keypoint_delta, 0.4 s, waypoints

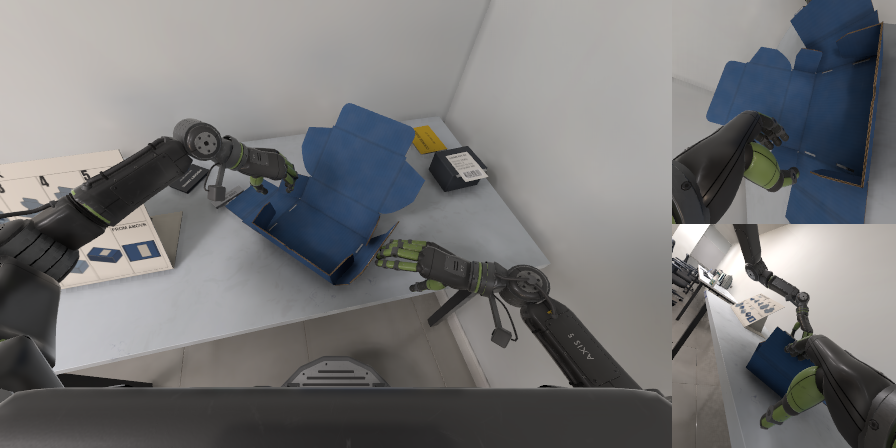R 135 525 230, -62 75 22, -71 -66 26, 96, tips 15 -12 123, 21 106 124, 5 107 125, -12 107 122, -28 105 102. L -152 489 449, -4 97 25, -98 1 -19, 44, tips 15 -18 124, 21 -77 125, 4 -76 125, -12 -77 122, -27 -79 109. Base. Head 0 55. Camera 1416, 0 82 57, 100 0 0

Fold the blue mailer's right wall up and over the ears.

R500500500500500500500500500t500500500i500501500m500500500r499500499l500500500 L494495534505507427492509479t500500500i500500500r500500500l500500500 B500500500
